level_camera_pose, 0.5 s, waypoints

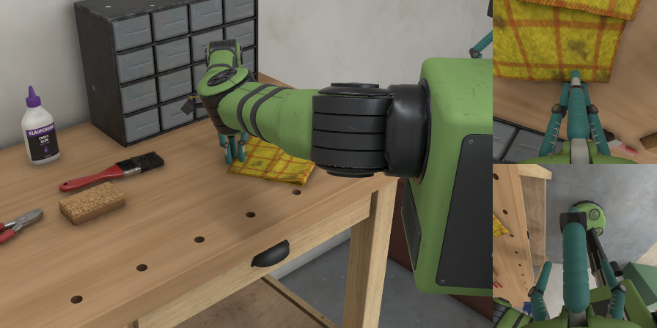R 431 412 956, 0 100 0, 100 0 -9, 102. L -32 672 1178, 7 100 2, 18 1 -98, 19. Camera 686, 0 51 86, 100 1 0
R608603489500600500600500491102 L492668544507600502518501402019

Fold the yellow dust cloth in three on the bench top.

R607603489500600500600500491102 L494668544489599504518506402007
